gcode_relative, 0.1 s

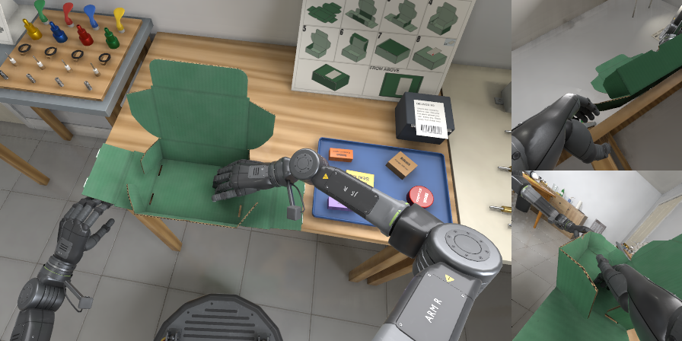R 437 -75 804, -2 37 -93, 7 93 37, 0, tips 56 104 74, 21 89 126, 4 90 125, -13 91 122, -32 97 106. L 381 240 793, 82 -35 -45, -41 18 -89, 54, tips 15 -12 124, 21 -82 125, 4 -81 125, -13 -82 122, -27 -85 109. Base. Camera 134 -151 1528, 46 3 -89, 4 -100 -1

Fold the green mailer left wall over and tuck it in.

T1 M100 (middle) 0.2 -1.4 -0.1
T2 G91 G1 X0.8 Y0.3 Z5.8 A0.7 B0.8 C-1.9 S55.0
T2 M100 (middle) 0.0 -0.9 -0.9
